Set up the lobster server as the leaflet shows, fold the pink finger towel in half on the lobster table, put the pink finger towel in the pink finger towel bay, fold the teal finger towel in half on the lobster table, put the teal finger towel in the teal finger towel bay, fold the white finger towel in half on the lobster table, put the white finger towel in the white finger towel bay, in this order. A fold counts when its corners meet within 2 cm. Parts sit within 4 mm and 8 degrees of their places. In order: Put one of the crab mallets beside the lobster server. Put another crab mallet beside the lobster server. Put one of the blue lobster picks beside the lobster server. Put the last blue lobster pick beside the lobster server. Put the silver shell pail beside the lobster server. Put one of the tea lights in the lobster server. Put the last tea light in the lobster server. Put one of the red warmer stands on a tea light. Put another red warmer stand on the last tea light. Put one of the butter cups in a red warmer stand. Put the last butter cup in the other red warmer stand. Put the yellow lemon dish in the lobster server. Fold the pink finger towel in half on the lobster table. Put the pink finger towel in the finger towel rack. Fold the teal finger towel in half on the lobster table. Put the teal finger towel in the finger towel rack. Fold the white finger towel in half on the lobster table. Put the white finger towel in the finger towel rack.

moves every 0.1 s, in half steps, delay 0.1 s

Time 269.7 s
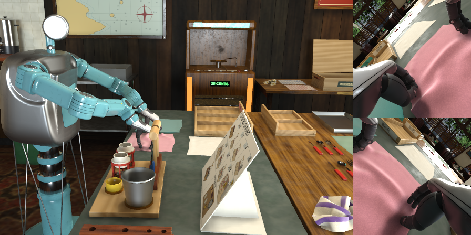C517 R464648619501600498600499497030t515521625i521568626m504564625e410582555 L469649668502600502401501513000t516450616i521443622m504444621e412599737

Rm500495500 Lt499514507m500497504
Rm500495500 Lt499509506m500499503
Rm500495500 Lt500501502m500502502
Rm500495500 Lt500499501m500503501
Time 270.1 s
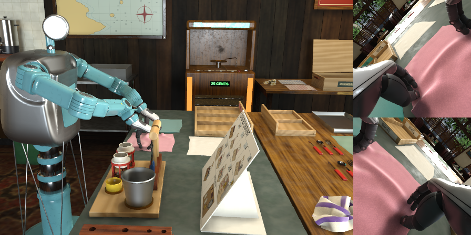C517 R464648619501600498600499497026t515521625i521566625m504558626e410582555 L469649668502600502401502513005t515460623i521436624m504443624e412598737

Rm500494500 L499504502t500497501m500504501
R500496500m500494500 L499498502i500498500m500505500
R499490502m500494500 L499490502t500495500m500501500
R502488501m500494500 L500482500t500495500
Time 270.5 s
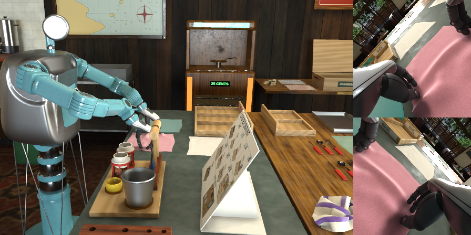C517 R464648619501600498600499497022t515522625i521566625m504551626e410581555 L469648668502600502401501513002t515457625i521433625m504447626e413598737

R500492500t501513498i500494499m500497498 L500480500t500494499i500501500m500502499
R501496498t500503500i501500500m500499499 L500488500t502484492i500510498m500508497
Rt500506500i500496500m500499500 Lt504470484i499521494m501514494
Rt499504501i500497501m500503501 Lt504468481i499522492m501515493
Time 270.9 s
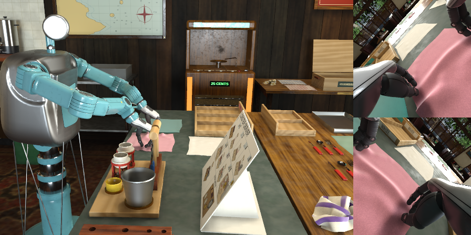C517 R464646619501600498600499497013t516528624i521564625m504547625e410581555 L469645668502600502401501513000t516447622i521437624m504450625e413597738

Ri500496500 Lt503476484m501510495
Rt500506500i500495500
Rt500507500i500494500 Lm500503498
Rt500503500i500498500m500505500
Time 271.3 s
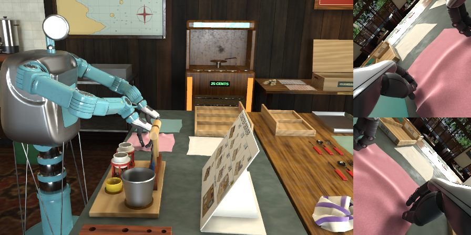C517 R464646619501600498600499497006t515534625i521559626m504550625e410581555 L469645668502600502401501513000t515442619i520437624m504460620e413597738

Rt500495500i500506500m500513500 L498500501t504487491i500517493m500498500
R498502501t500488500i500513500m500519501 L494500500t502507500i500508497m500488503
Rt500487500i500513500m500516500 L491502501t501521504i500499500m499480505
L491504503t500527505i500496501m499481504
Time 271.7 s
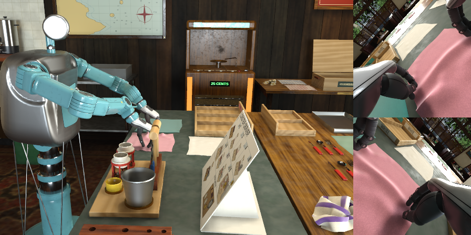C517 R464646619501600498600499497022t515528625i521566626m504565626e410581555 L468645668502600502401501513000t516447619i521438624m504455620e413597738

L495506503501500498500t499523505m500488503
R498500499 L498508501m500491501
hold
hold
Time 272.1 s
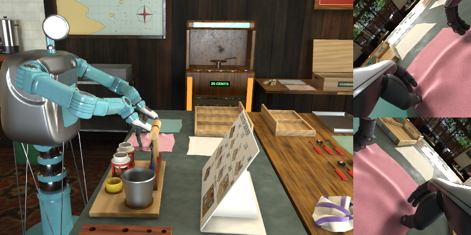C517 R464646619501600498600499497034t515522625i521571625m504571625e410581555 L467646668503600502401502513021t515471625i521434625m504436625e412598739

hold
hold
R500502500 L500502500t499501499
R500506500 L500506500t499502499
R500508500 L500508500
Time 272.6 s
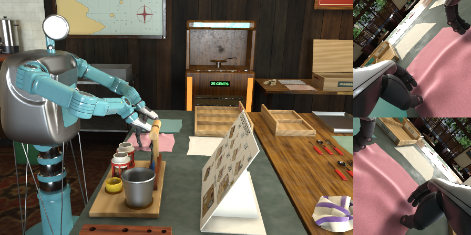C517 R464647619501600498600499497034t515522625i521571625m504571625e410581555 L467646668503600502401502513023t515472624i521434625m504434625e412598739

R500506500 L500506500
R500504500 L499506502
R500504500 Lt501499500i500501500
R500506500 L500504500t501492499i500505499m501502499
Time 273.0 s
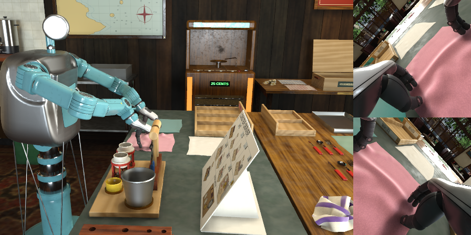C517 R464648619501600498600499497034t515522625i521571625m504571625e410582555 L467648668503600502401502513025t515473624i521434625m504434625e412599739

R500506500 Lt502485497i500509498m501505499
R500504500 L500504500t501485496i499509497
R500506500 L500504500t501492498i500505499m500504500
L500506500t499512503i500492502m500496501
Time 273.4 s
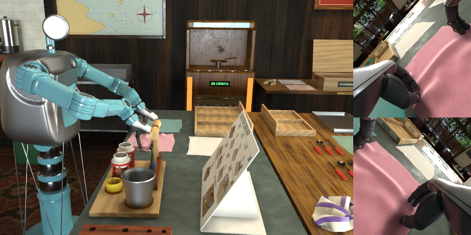C517 R464648619501600498600499497034t515522625i521571625m504571625e410582555 L467648668503600502401502513004t516459621i521443623m505438624e412599738

L500506500
Rt500501499 Li500492502
R500504500 L500504500t499507502i500495501
Lt499506502i500496501
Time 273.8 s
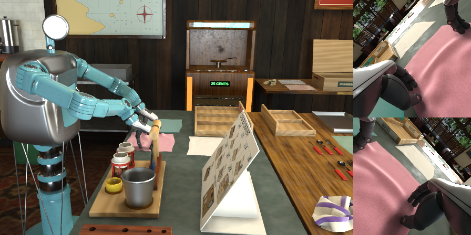C517 R464648619500600498600499497034t515522624i521571625m504571625e410582555 L467649668503600502401502513019t515469623i521436625m505434625e411599738

Lt500507502
Lt500507501i500498501
Rt501499500i500502500m500502500
R500504500t501498501i500503500m500503500 Lt500511500i501496500m500497500
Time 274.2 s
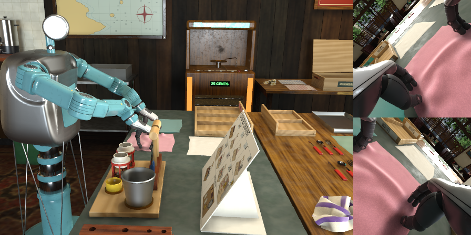C517 R464648619501600498600499497034t515522624i521571625m504571625e410582555 L467648668503600502401503513023t515471624i521433626m505434625e412599738

R500506500i500504500 L498508501
R500508500 Lt500510501i501495500
Rt501498500 L498508501499500502500t500509501i500496500
Rt501498500i500499500 L498510501t500509501
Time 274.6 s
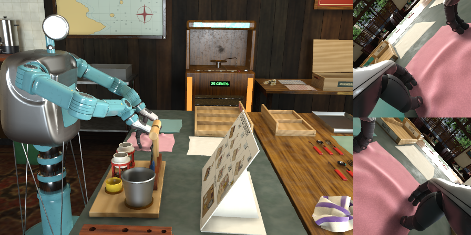C517 R464648619501600498600499497038t515521624i521575625m504574625e410582555 L467648668503600502401503513029t515474624i522430625m505431625e411599738

Ri500499500
R498508499 Lt500498500i499503500m500501500
Rt501497501 Lt501490498i499508498m500503499
Ri500499500 Lt502481495i499514496m500506498
Lt502482495m500506498
Lt501491497i500509498m500504499
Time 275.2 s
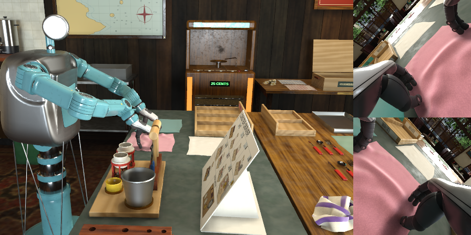C517 R464648619501600498600499497038t515521624i521574625m504574625e410582555 L467649668503600501401502513011t516462621i521437623m505435624e411599738

Lt499516504i501490503m499495502
Li501488504m499494503
Rt502497500 Lt499515504m499493503
R498510499502500501500 Lt499511503i500491502m500494502
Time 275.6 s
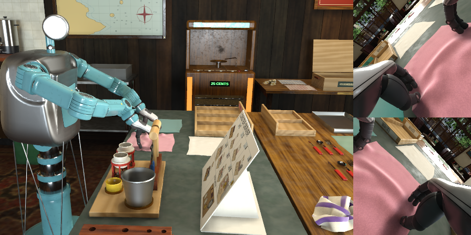C517 R464648619501600498600499497037t515521624i521574625m504574625e410582555 L467649668503600501401503513019t516469622i521437624m504434624e411599738

R498508499501500503500t502496500 Lt499509502i500492502m500494502
R498508499 Lt499509502i500492502
R498508499499500502500t501496501 Lt499509502i500494501
Lt499509502m500496501
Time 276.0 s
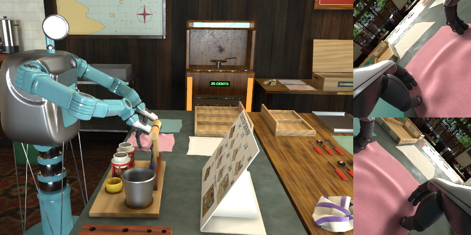C517 R464648619500600499600500497039t516519624i521574625m504574625e410582555 L467648668503600501401503513027t515472624i521432626m504430626e411599738

R498510499 Lt499509501
Lm500498501
Ri500501500 Lt500509501
R498508499 Li501500500m500499500
Li500501500m500499500
Rt500497500 Lt500509501m501500500
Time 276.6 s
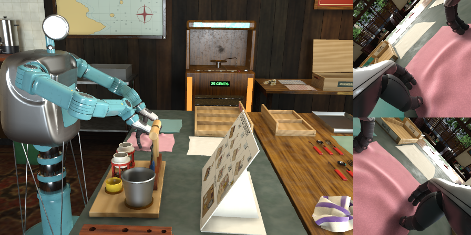C517 R464648619499600499600501497039t516519624i521573625m504573625e410582555 L468648668503600501401503513031t515475624i521429626m505429626e411599738

Lt499509501i500502499
Lm500501500
Rm500501501 Lt499509501i500502499
Rt500499501m500500501 Li500501500
Rt500504500i500496500m500496500
Rt500505500m500495500 Lt499510501m500502499
Rt500506500i500496500m500495500
Ri500495500m500495500
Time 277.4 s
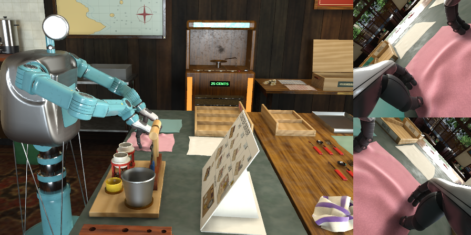C517 R464648619499600499600500497035t515520625i521571625m504570625e410582555 L468648668503600501401502513029t515475624i521431625m504431625e411599738

Rt500502500m500495500
Ri500494500m500495500
R498508499t500501499i500494500m500495500
Ri500496500m500495500
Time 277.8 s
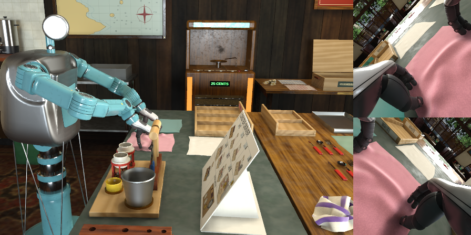C517 R464648619500600499600500497031t515520625i521569626m504564625e410582555 L468648668503600501401502513029t515475624i521431625m504431625e412599738

Ri500498499m500495500
Ri500499499m500495500
Rm500495500
Rm500494500
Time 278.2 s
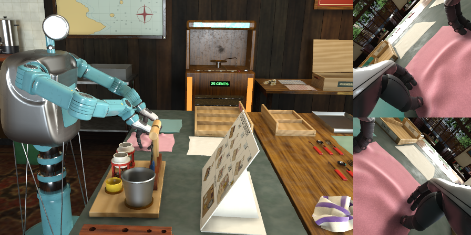C517 R464648619500600499600500497026t515522624i521568625m504558626e410582555 L468648668502600501401502513029t515475624i521431625m504431625e412599738

R496510499t500502500m500498499
Rt501517497i499489498m500494497
R494510500t502530491i499481494m501490495
Rt504537486i499477491m501487494 Lt499511501
Rt503529487i499482492m500490495
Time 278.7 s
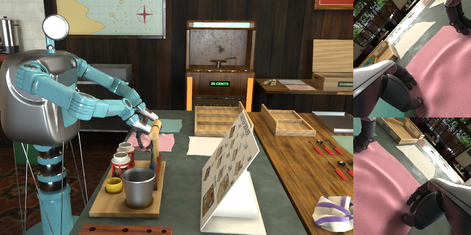C517 R464649619499600499600501497000t516541620i520554622m505550622e410583555 L468648668503600501401502513029t515475624i521431625m504431625e411599738

Rt502517492i500487495m500492497
Rt499485506i501510504m500507504
R500500500t499490506i501505504m500502504 L500500500500500500500
Rt499495504i500504503m500501503
